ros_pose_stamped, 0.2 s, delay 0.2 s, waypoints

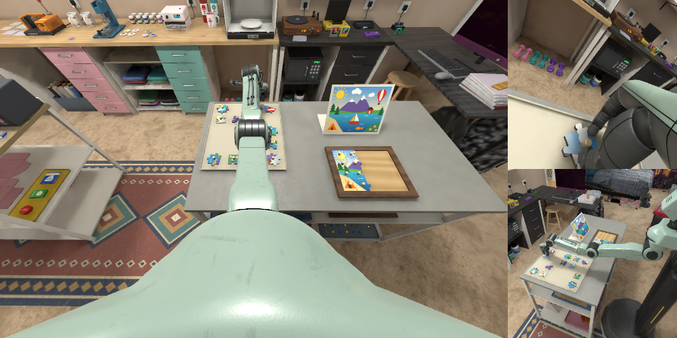R 931 -27 33, 0 0 -100, 93 -36 0, 11, tips 19 34 148, 21 77 150, 8 52 90, -14 48 80. Base. Head 0 57. Camera 99 -17 643, 54 1 -84, 0 -100 -1
pose: {position: {x: 0.9306, y: -0.0272, z: 0.0330}, orientation: {x: 0.824, y: 0.567, z: 0.001, w: 0.001}}
gripper: {position: 0.0110}
thumb: {thumb_x: 0.0192, thumb_y: 0.0345, thumb_z: 0.1485}
index: {index_x: 0.0206, index_y: 0.0770, index_z: 0.1496}
middle: {middle_x: 0.0076, middle_y: 0.0522, middle_z: 0.0902}
ring: {ring_x: -0.0137, ring_y: 0.0484, ring_z: 0.0803}
base: {forward: 0.0000, left: 0.0000, turn_left: 0.000}
head: {pan: 0.000, tilt: 1.000}

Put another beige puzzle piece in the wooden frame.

pose: {position: {x: 0.9310, y: -0.0282, z: 0.0324}, orientation: {x: 0.824, y: 0.567, z: 0.001, w: 0.001}}
gripper: {position: 0.0052}
thumb: {thumb_x: 0.0192, thumb_y: 0.0395, thumb_z: 0.1485}
index: {index_x: 0.0206, index_y: 0.0740, index_z: 0.1496}
middle: {middle_x: 0.0075, middle_y: 0.0522, middle_z: 0.0903}
ring: {ring_x: -0.0137, ring_y: 0.0484, ring_z: 0.0801}
base: {forward: 0.0003, left: 0.0000, turn_left: -0.001}
